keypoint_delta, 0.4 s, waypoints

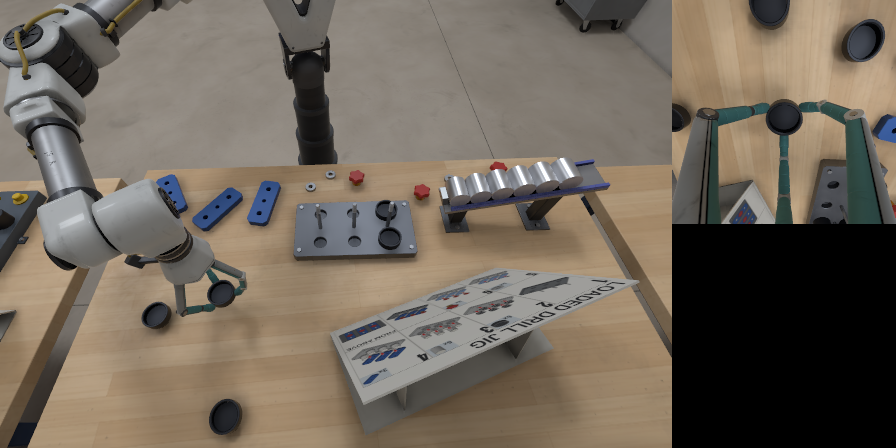R -261 611 227, 1 100 0, 43 0 90, 50, tips 0 -31 198, 27 16 199, -28 16 199. Base. Camera 679, -2 84 54, 100 3 0

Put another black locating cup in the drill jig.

R655484575529500509471501492t500513497i480489494m520489494 B500500500
